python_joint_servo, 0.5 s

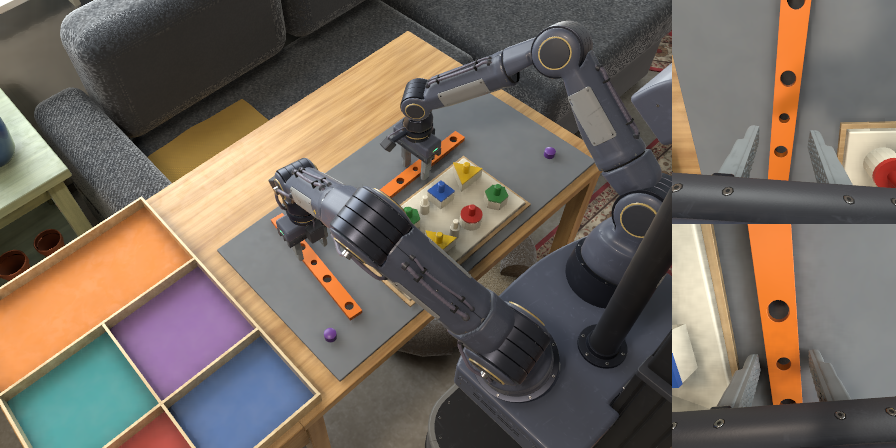R joints -8 55 9 78 -32 57 -57, 553 -84 23, 0 0 -100, 100 2 0, 50. L joints 7 36 4 88 -26 58 5, 517 267 81, 0 0 -100, -11 -99 1, 50. Torso joints 430. Base. Camera -159 672 1233, 48 -34 -81, -65 -75 -7
right.servo_j([-0.142, 0.956, 0.157, 1.364, -0.566, 0.995, -0.998])
right.gripper.move(0.050)
left.servo_j([0.124, 0.620, 0.074, 1.538, -0.462, 1.013, 0.081])
left.gripper.move(0.050)
torso.move(0.430)
base.move(0.000, 0.000, 0.000)

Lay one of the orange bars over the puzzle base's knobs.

right.servo_j([-0.143, 0.957, 0.157, 1.363, -0.565, 0.997, -0.997])
right.gripper.move(0.022)
